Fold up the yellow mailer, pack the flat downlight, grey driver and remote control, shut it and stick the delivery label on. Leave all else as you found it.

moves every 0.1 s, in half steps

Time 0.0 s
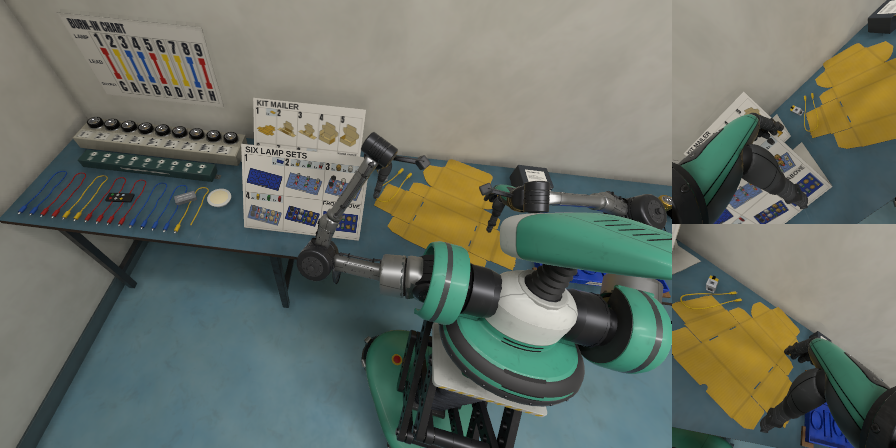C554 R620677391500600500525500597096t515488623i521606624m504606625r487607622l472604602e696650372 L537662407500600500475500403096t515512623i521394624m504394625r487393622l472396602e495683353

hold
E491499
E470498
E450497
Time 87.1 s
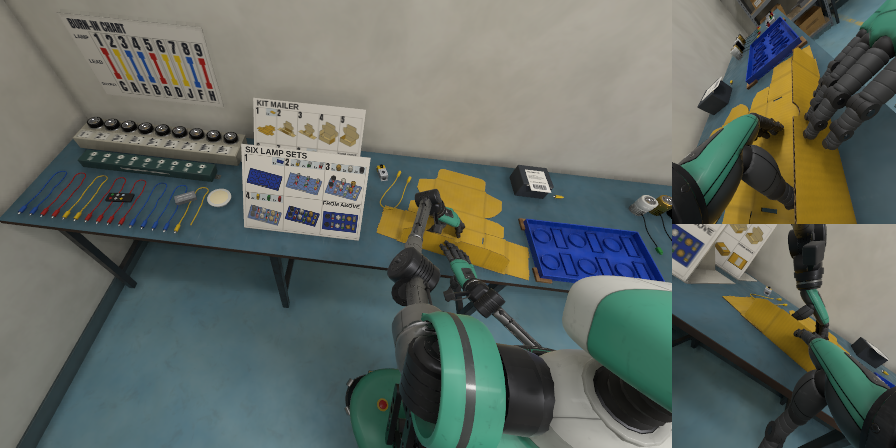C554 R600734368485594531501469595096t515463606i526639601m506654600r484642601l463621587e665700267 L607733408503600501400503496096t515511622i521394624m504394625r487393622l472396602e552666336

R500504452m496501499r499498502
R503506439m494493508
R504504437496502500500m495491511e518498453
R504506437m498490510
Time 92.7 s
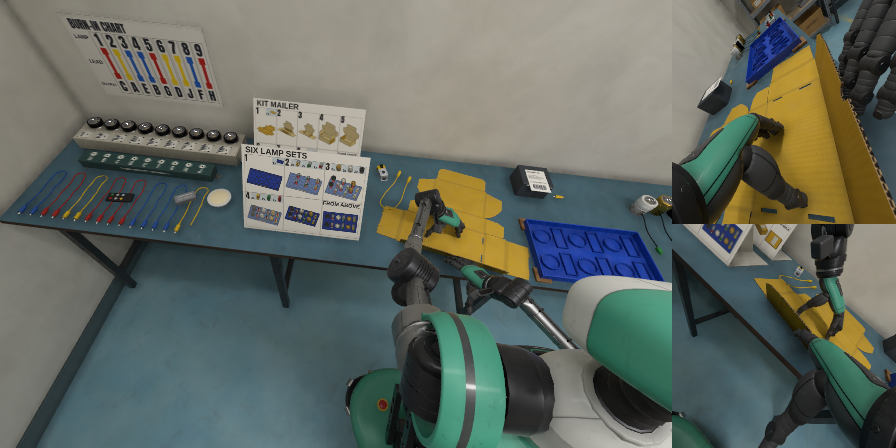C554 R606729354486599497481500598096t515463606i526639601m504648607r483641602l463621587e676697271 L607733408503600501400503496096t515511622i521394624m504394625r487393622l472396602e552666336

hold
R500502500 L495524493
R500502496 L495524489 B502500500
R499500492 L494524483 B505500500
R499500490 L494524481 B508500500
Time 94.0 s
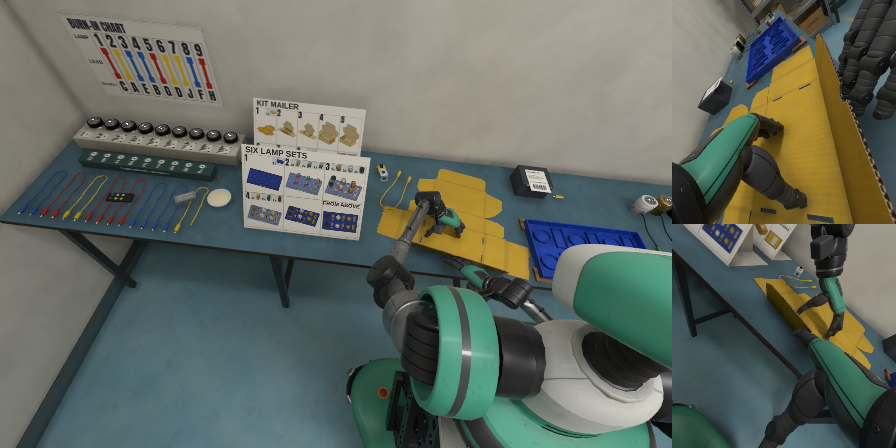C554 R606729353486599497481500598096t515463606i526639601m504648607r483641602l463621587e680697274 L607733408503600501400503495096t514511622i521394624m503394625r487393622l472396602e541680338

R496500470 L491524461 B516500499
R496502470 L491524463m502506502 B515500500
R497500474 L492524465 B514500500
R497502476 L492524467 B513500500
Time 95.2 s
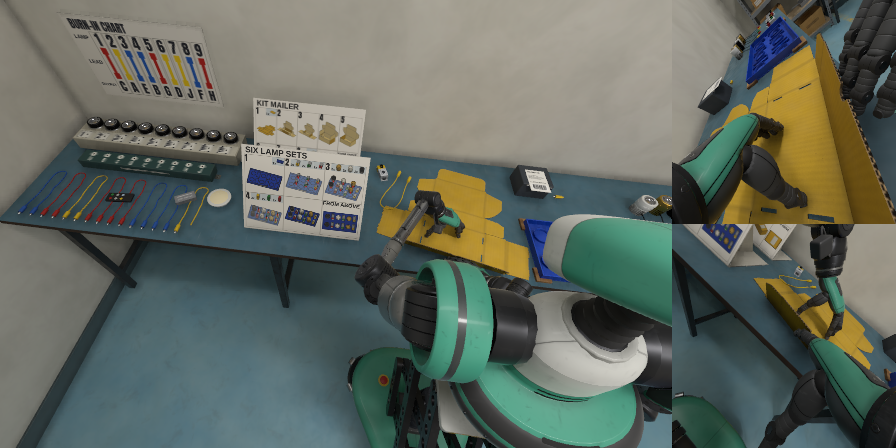C554 R606728353486599497481500598096t515463606i526639601m504648607r483641602l463621587e683696278 L607733408503600501400503495096t515511623i521394624m504393626r487393622l472396602e535686341

hold
Lm502506501
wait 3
Lt504497501
hold
L500500502500500500500
L500500498498500502500m502506502
L497500494496502502500t503498500
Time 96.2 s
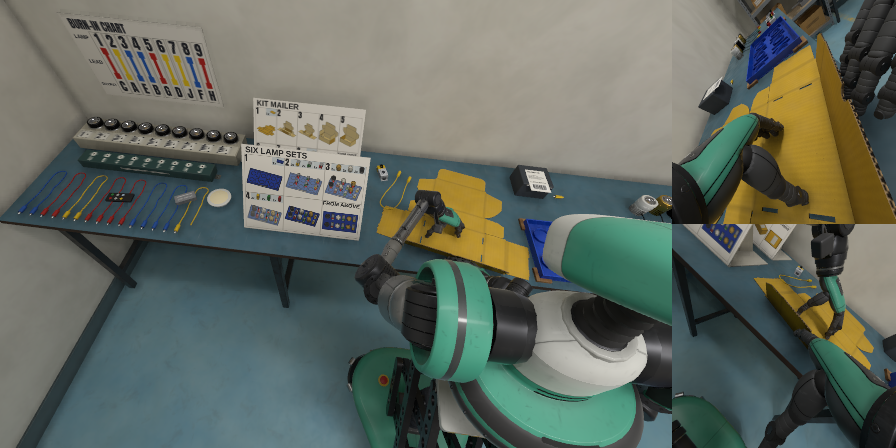C554 R606729353486599497481500598096t515463606i526639601m504648607r483641602l463621587e683696278 L607733408503600501400503495096t518510623i521394624m505397626r487393622l472396602e535686341

L500502498t501500500m500499500
L505502511498504502500t497503500m500499500
L511500523498504502500m499498500
L514500529498504502500t497502500m498497500
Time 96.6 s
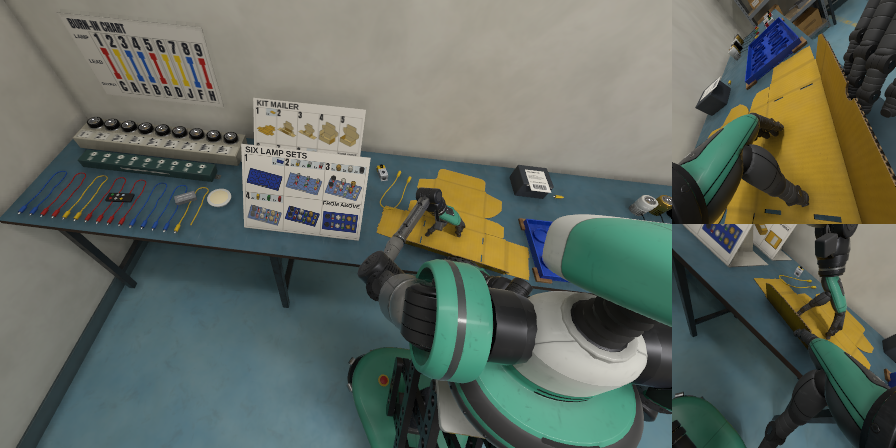C554 R606728353486599497481500598096t515463606i526639601m504648607r483641602l463621587e683696278 L608733410502600499400502498096t517511623i521394624m505396626r487393622l472396602e537684344

L511504527m498498499
L509508521500502502500m499498499
L506510513
Lm499499500
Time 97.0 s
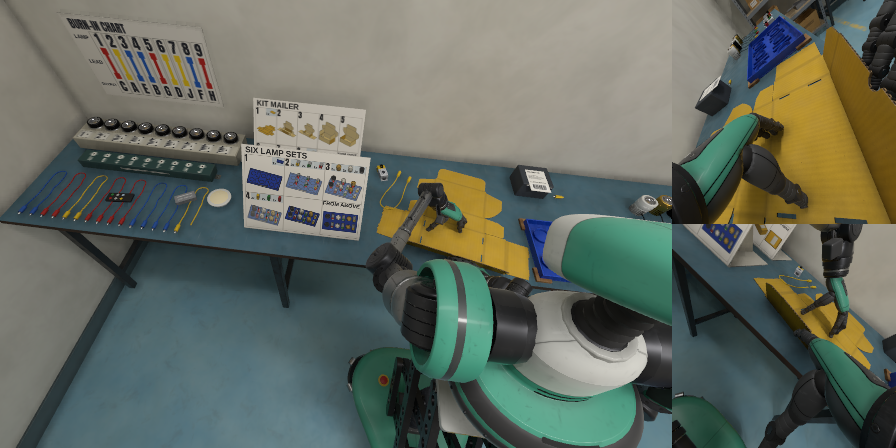C554 R606728353486599497481500598096t515463606i526639601m504648607r483641602l463621587e683696278 L610733414502600499400502499096t515512623i521394624m505394625r487393622l472396602e542681348

hold
L500508502
Lm498499501
Lt499500500m498499501
L500510500
L498514500t499500500
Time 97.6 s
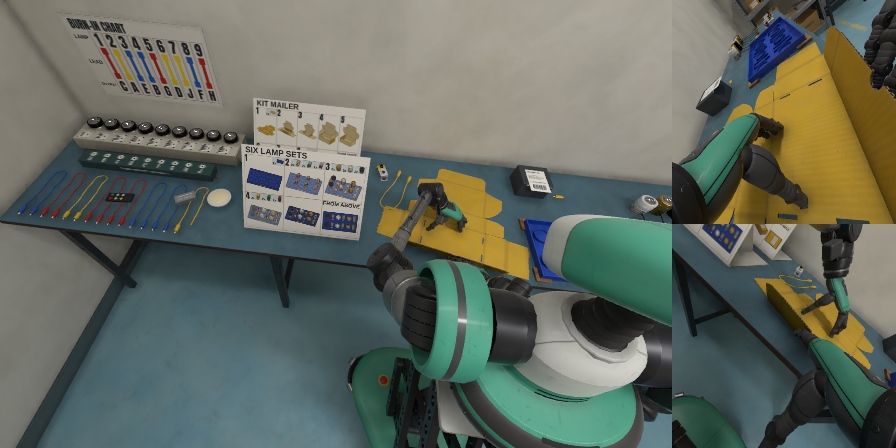C554 R606729353486599497481500598096t515463606i526639601m504648607r483641602l463621587e683696278 L610733415502600499400502499096t515512623i521394624m505394625r487393622l472396602e542681348

L498516500m497499501
L498518500499500504500
L500518500
L500520500m497498501
hold
L498520500
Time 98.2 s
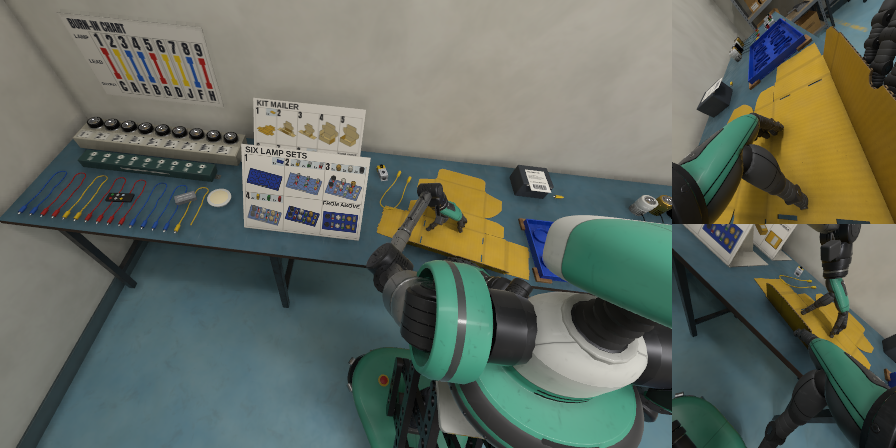C554 R606728353486599497481500598096t515463606i526639601m504648607r483641602l463621587e683696278 L610733415503600500400503500096t515513623i521394624m504394625r487393622l472396602e542681348

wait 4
Lt499499500m497497500
hold
Lt499498501
Lm497497501
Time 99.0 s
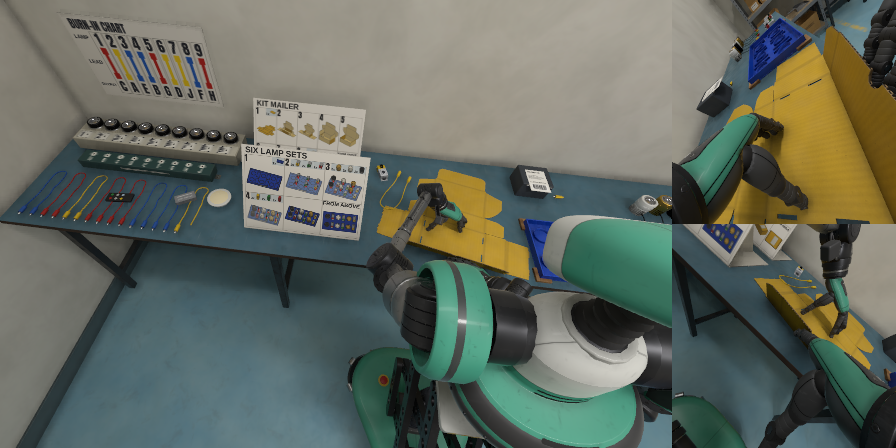C554 R606728353486599497481500598096t515463606i526639601m504648607r483641602l463621587e683696278 L610733415503600500400503500096t515513623i521394624m504394625r487393622l472396602e542681348

hold
hold
R499500506 Lm496496501
R494502513
R497498523
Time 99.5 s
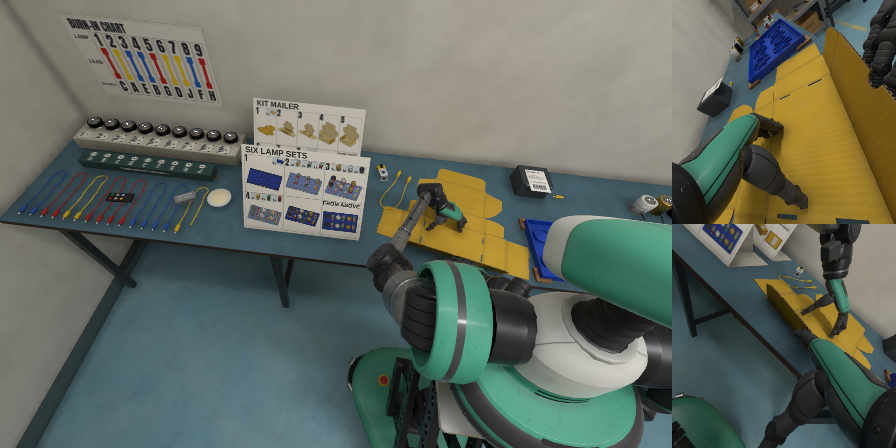C554 R606728354486599497481500598096t515463606i526639601m504648607r483641602l463621587e682697278 L610733415503600500400503500096t515513623i521394624m504394625r487393622l472396602e542681348

R506492533
R515490540r500501499
R516494544r500502498
R515500542r499504497 Lt500498501m499500501
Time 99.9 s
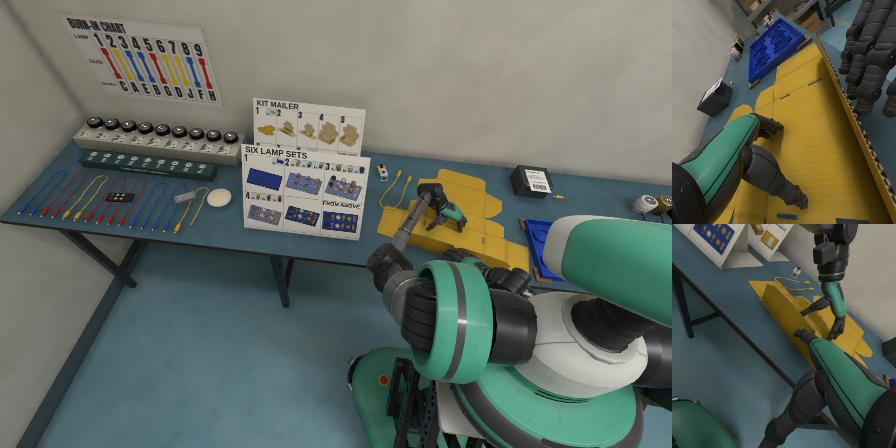C554 R607727361486599497481500598096t515463606i526639601m504648607r484639603l463621587e681697283 L610733415503600500400503500096t515512623i521394624m502391625r487393622l472396602e542681348

R513504537r498505495 Lm499501501
R512510533r497507492 Lm500502501
R510514533r496505493
R510516529r495506493 Lm500503500
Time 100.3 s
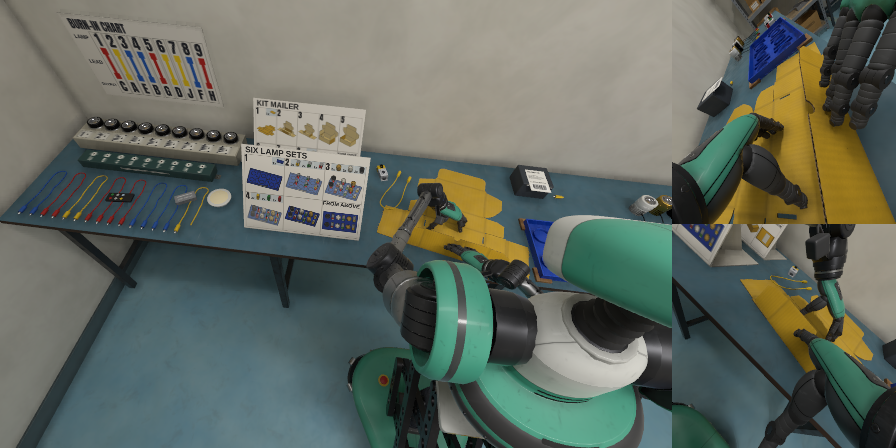C554 R609728366486599497481500598096t515463606i526639601m504648607r484640603l463621587e681697287 L610733415503600500400503500096t515512623i521394624m502390625r487393622l472396602e542681348

R509516523r495505493 Lm501504501
R508516517r495505493 L498520498
R506514513r495505493 Lm501505502
R505512509r496501497 Lt501498501
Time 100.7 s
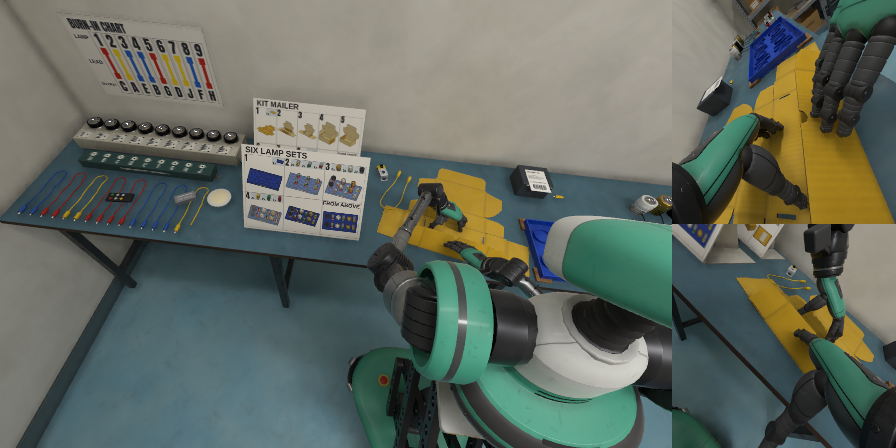C554 R610731370486599499481499598096t515463606i526639601m504648607r482645597l463621587e681697288 L611733415503600500400503499096t514512623i521394624m502390625r487393622l472396602e543681348

Rr497498501 L498522498m502507502
Rm498502499r502494506 Lt502497501
Rm496503498r506491511 Lm503507502
Rm495504496r508493509 Lt502497501m503508502
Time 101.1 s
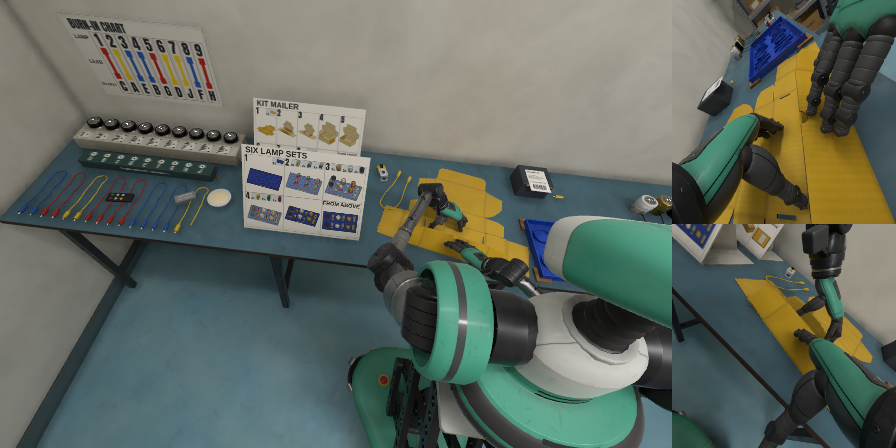C554 R610731371486599500481497598096t515463606i526639601m506646610r480645596l463621587e682697287 L611733415503600500400503499096t514513623i521394624m503391625r487393622l472396602e543681348

R499502494492502499500m493506493r509492509
R495490476488502498500m491508490r509488512 Lt502496501m502509502
R491484459488502500500m491506492r502491507 Lm502509502
R489492441m495501497r496501499 Lt502495501m502510502
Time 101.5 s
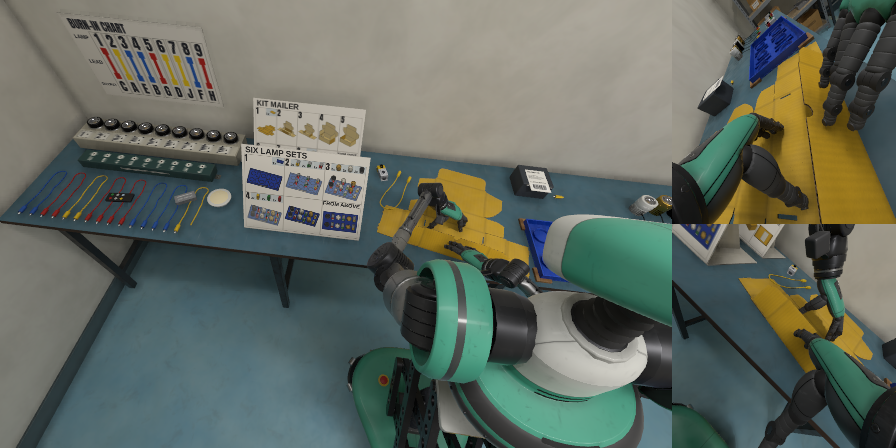C554 R609728366486599496482501598096t515463606i526639601m500654601r490634608l463621587e681697286 L611733416503600500400503499096t516513622i521394624m504391624r487393622l472396602e543681348

R499502432m500495505r494506495 Lt501494502
R516508432m507489512r495507494 Lt501493502m501511502
R537508443m509491510e551472453
R559508460m504498503 Lt501492502m502512503
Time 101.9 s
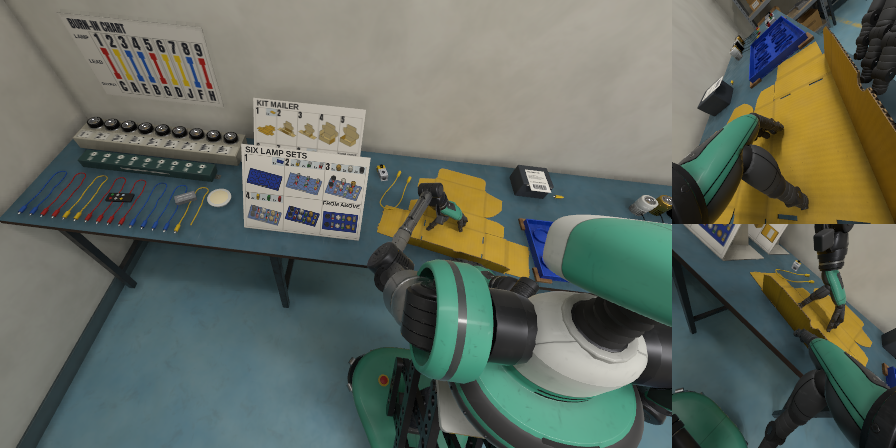C554 R612729352486599495482502598096t515463606i526639601m505645610r484640603l463621587e688694275 L611733416503600500400503499096t515513622i521394624m504391624r487393622l472396602e543681348

R573506469m500503498 Lt501491502m502512503
R575506470m498504497 Lm502513503
R556504477m499502498
R525502491 Lt501492502m501514503
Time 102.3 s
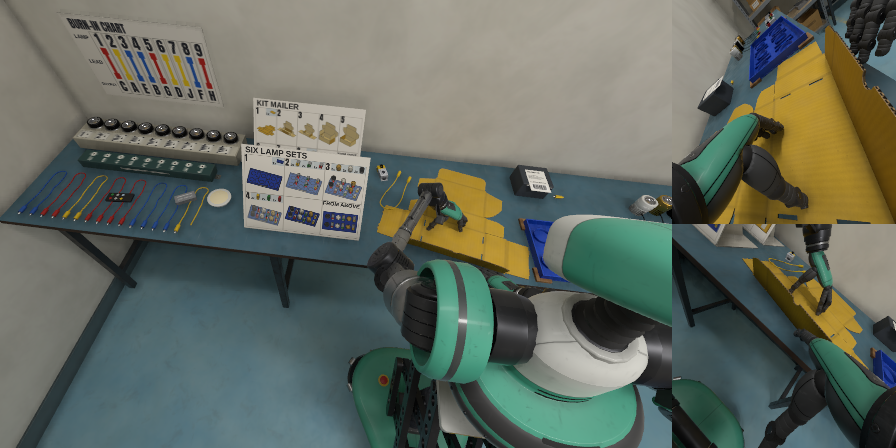C554 R627730345486599495482503598096t515463606i526639601m504648608r483641602l463621587e702683267 L611733416503600500400503499096t516512623i521394624m504391625r487393622l472396602e543681348

Lt500494501
Lt500495501m501514503
Lt500496501m501515503
hold
Lm502516502
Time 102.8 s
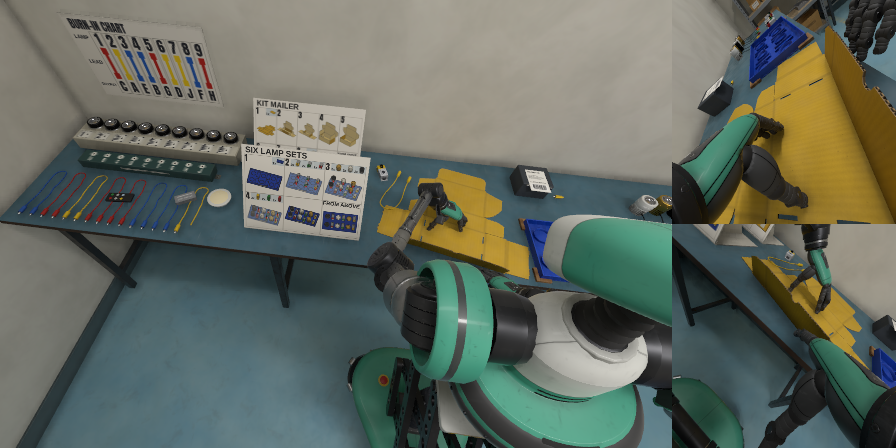C554 R627730345486599495482503598096t515463606i526639601m504648607r483641602l463621587e702682267 L611733415503600500400503499096t516512623i521394624m504392625r487393622l472396602e543681348

hold
Lm502516502
hold
Lt499495501
hold
hold
Lm502516502
hold
Lm501516502
Lm501516502
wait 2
Rt502501501
Rt527519510i501501499m500501499
Rt556551508i501503497m500502498r499501498
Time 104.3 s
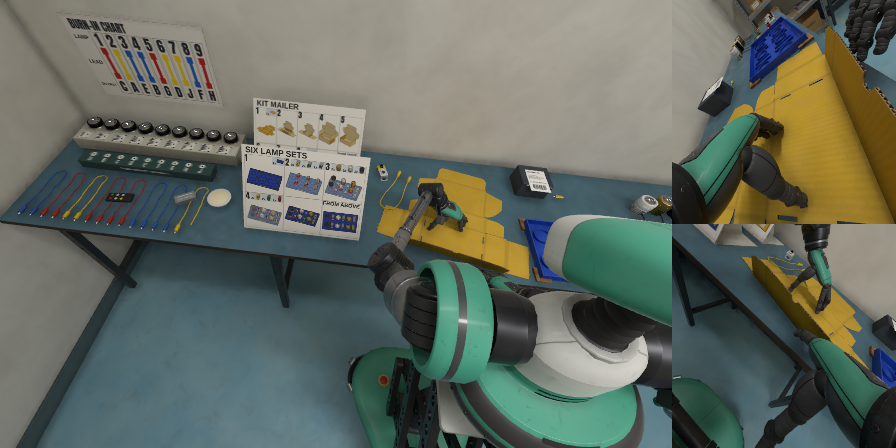C554 R627730345486599495482503598096t523467610i526639601m504648607r483641602l463621587e702682267 L611733415503600500400503499096t515511623i521394624m504393625r487393622l472396602e543681348

Rt562583490i501504496m500504496r499503497l499501499 Lm501516503
Rt533600467m500504496r499504496l498502498
Rt490590460m500503497r500503497l497502498
Rt472557473 Lm501516502
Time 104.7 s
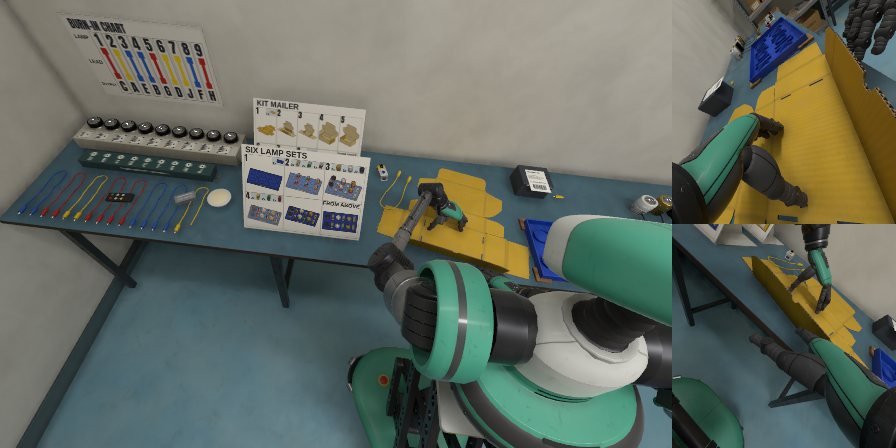C554 R627730345486599495482503598069t587564591i527643597m504653603r482644599l462622586e702682267 L611733415503600500400503499096t515511623i521394624m504394625r487393622l472396602e543681348

Rt473525491
Rt485507500
hold
Lm501516502
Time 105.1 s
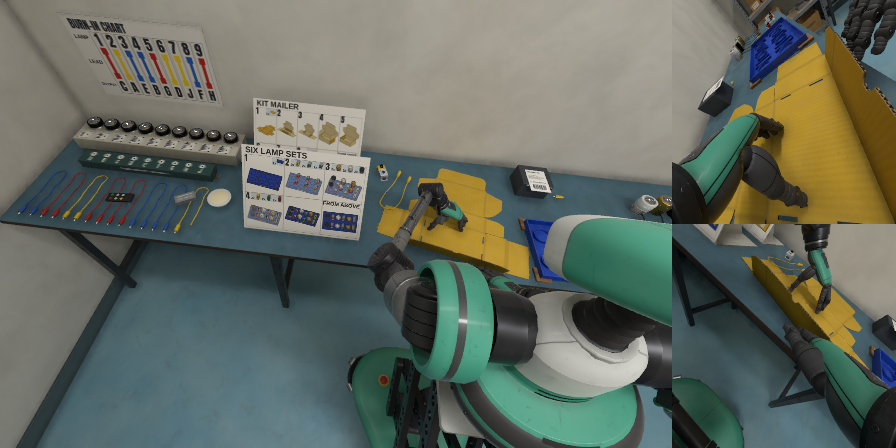C554 R627730345486599495482503598030t555604574i527643597m504653602r483645598l460623585e702682267 L611733415503600500400503499096t515511623i521394624m504394625r487393622l472396602e543681348

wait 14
Lt500497500
hold
Lm501515501
hold
hold
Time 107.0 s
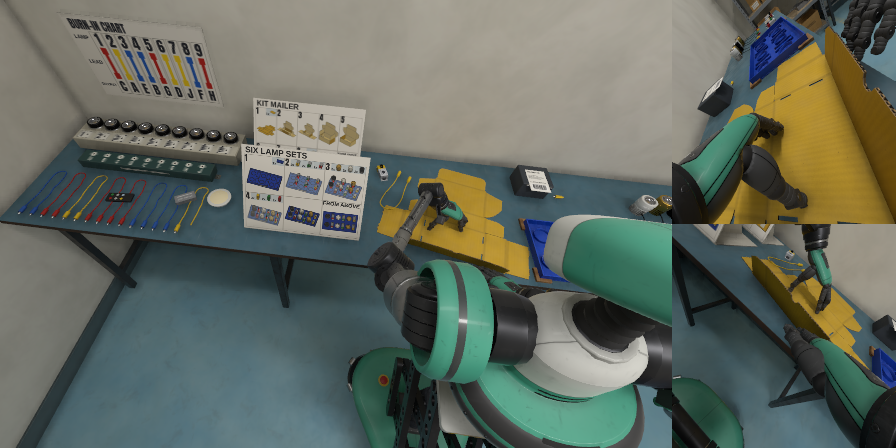C554 R627730345486599495482503598030t555604574i527643597m504653602r483645598l460623585e702682267 L611733415503600500400503499096t515512622i521394624m504395625r487393622l472396602e543681348

Lm501514502
hold
hold
hold
hold
Lm501513503
hold
hold
Lm501512502
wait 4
Lm501511502
L493522495
hold
Lt501497501
Lm501510502
hold
hold
hold
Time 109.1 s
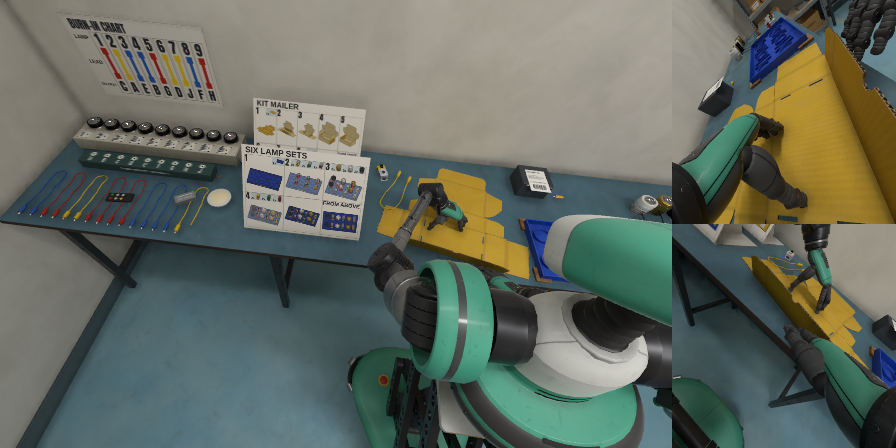C554 R627730345486599495482503598030t555604574i527643597m504653602r483645598l460623585e702682267 L611733415503600500400503500096t515511623i521394624m504394626r487393622l472396602e543681348

hold
Lm501509502
hold
hold
hold
Lm500509502
hold
Lm500508502
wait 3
R539506491503498492500
R578510482506496485500
R594512478506494483500 Lm501508501
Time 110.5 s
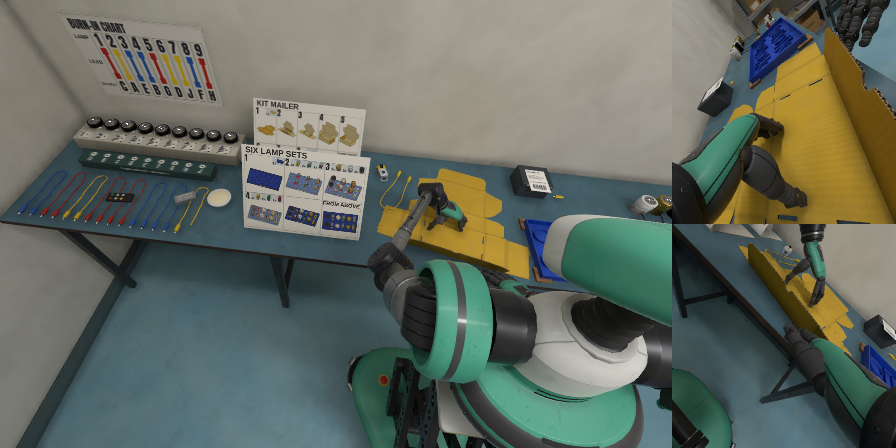C554 R638732343493600497480501598030t555604574i527643597m504653602r483645598l460623585e708676265 L611733415503600500400503500096t515511623i521394624m504394626r487393622l472396602e543681348

R590510481506492483500e568406495
R574502499504488487500 Lt502497500m501507501
R557494521501482494500 Lt502497501
R545490535500474498500 Lm501507502
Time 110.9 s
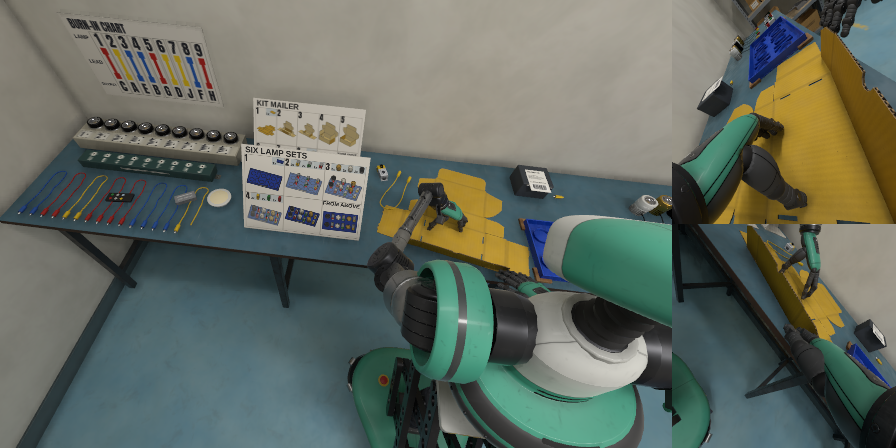C554 R653731343500600500470500595030t555604574i527643597m504653602r483645598l460623585e721658267 L611733415503600500400503499096t515511622i521394624m504394625r487393622l472396602e543681348

R539490539500468500500
R533490540500468500500r499500499
R529490537500472500500
R522492533500476500500
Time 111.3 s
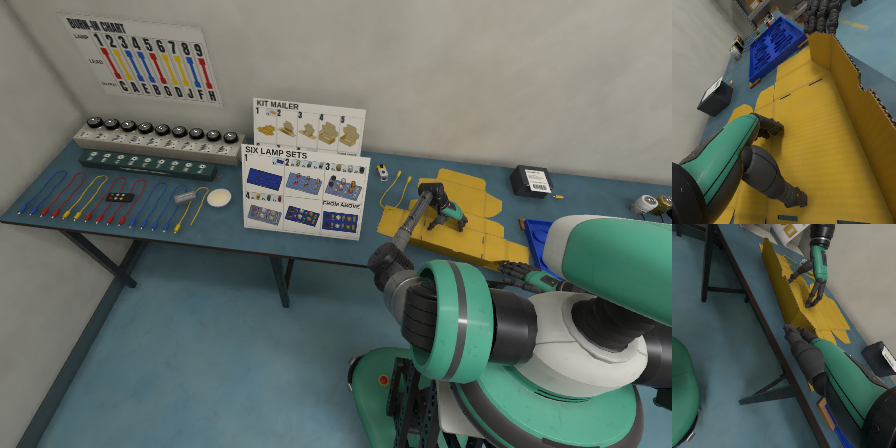C554 R659730350501600500451500587030t555604574i527643597m505652603r482644598l460623585e726647275 L611733415503600500400503499096t515510623i521394624m504394625r487393622l472396602e543681348

R518494532500478500500m500501498r500501499
R516494530500478500500
R514494529500478500500 Lt502498500
R510494531500478500500m499502498 Lt502497501
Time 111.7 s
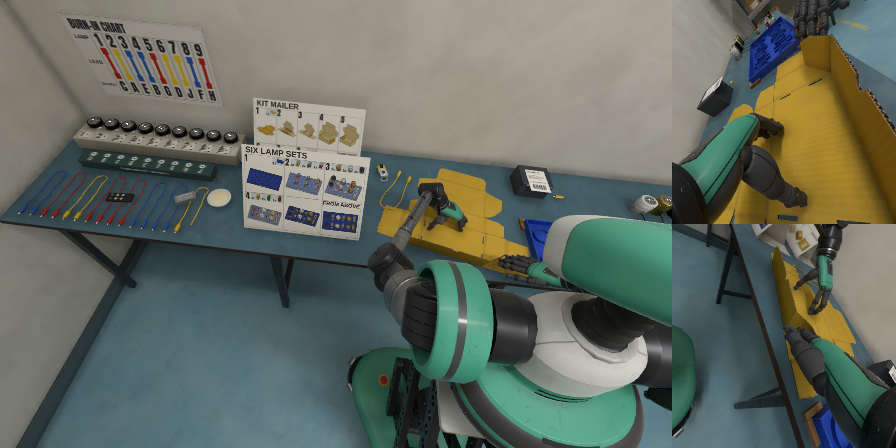C554 R662728356501600500437500578029t555604574i527643597m505651604r482645597l460623585e727646278 L611733415503600500400503499096t515510623i521394624m504394625r487393622l472396602e543681348

R508496531500478500500m499503497 Lm501507503
R506496530500478502500
R504496530500478502500m499503497
R502498530500478500500 Lt502497501m501506502
